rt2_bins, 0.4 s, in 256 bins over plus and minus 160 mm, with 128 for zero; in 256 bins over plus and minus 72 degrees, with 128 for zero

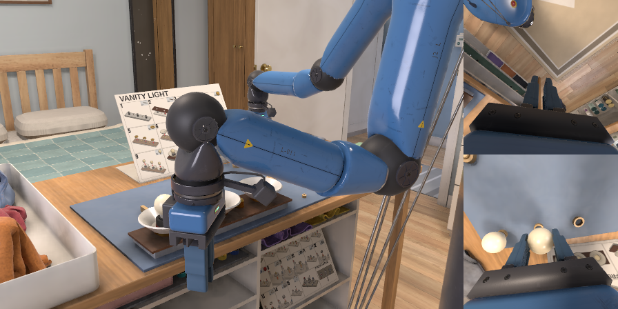R 476 -558 876, 0 0 -100, 59 81 0, 46. L 370 420 967, 0 0 -100, 0 100 0, 14. Base. Camera 199 927 1319, 23 -92 -31, -97 -24 0

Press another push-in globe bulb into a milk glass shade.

0 131 188 151 128 128 128 157 128 128 128 128 128 128 216 128 128 128
